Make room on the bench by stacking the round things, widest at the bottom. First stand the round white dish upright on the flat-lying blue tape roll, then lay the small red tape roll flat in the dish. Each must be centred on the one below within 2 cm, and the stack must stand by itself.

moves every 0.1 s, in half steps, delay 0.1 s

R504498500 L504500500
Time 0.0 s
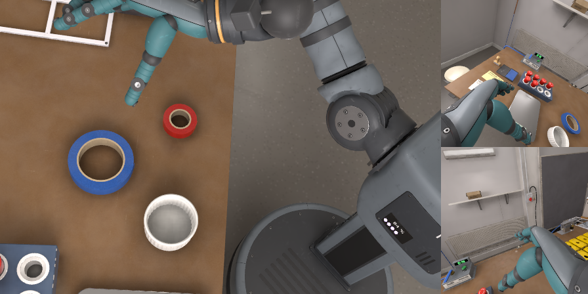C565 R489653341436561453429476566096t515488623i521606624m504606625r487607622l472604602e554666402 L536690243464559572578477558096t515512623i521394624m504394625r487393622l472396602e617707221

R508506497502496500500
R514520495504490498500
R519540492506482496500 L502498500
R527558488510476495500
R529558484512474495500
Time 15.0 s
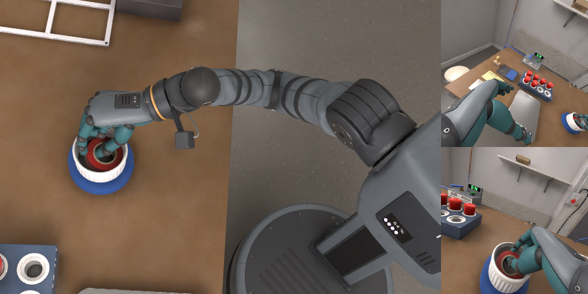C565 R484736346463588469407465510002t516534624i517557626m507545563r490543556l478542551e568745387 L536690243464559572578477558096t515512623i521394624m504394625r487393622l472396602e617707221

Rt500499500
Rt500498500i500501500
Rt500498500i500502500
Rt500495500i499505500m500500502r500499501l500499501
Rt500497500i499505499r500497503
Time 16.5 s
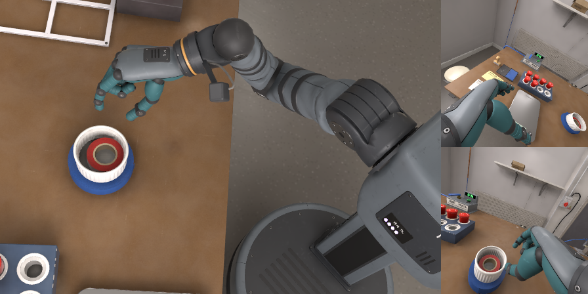C565 R494717359463588469407464510027t515518625i515576626m506543574r490540565l478539559e564740391 L536690243464559572578477558096t515512623i521394624m504394625r487393622l472396602e617707221

R513492517t500482500i500517500
Rt500482499i500517499
Rt500484498i500515498
hold
hold
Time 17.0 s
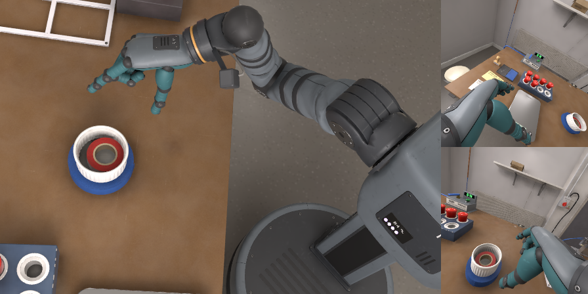C565 R497716362464588469407465510068t515491623i515604624m506543574r490540566l478539559e565740391 L536690243464559572578477558096t515512623i521394624m504394625r487393622l472396602e617707221

hold
hold
hold
hold
hold
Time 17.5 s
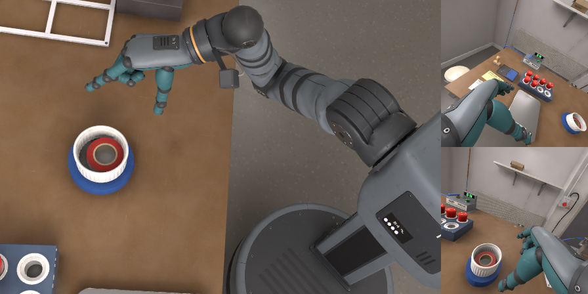C565 R497716362464588469407465510071t515488623i515605624m506543574r490540566l478539559e565740391 L536690243464559572578477558096t515512623i521394624m504394625r487393622l472396602e617707221

hold
hold
hold
hold
hold
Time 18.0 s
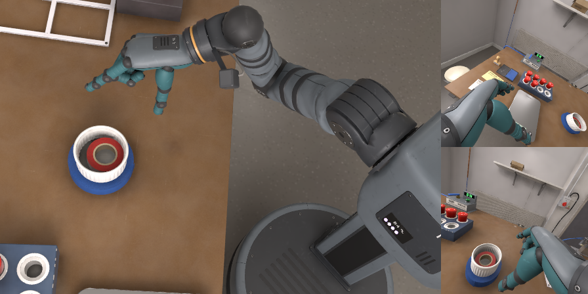C565 R497716362464588469407465510071t515488623i515605624m506543574r490540566l478539559e565740391 L536690243464559572578477558096t515512623i521394624m504394625r487393622l472396602e617707221

done
